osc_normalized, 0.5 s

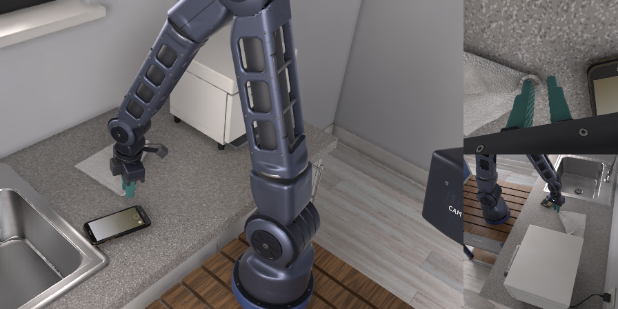R 571 17 28, 12 1 -99, -94 33 -11, 18. Camera -256 597 934, 50 -61 -61, -74 -67 7

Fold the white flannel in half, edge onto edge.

[0.005, -0.028, 0.151, -0.013, 0.011, 0.065, 0.59]
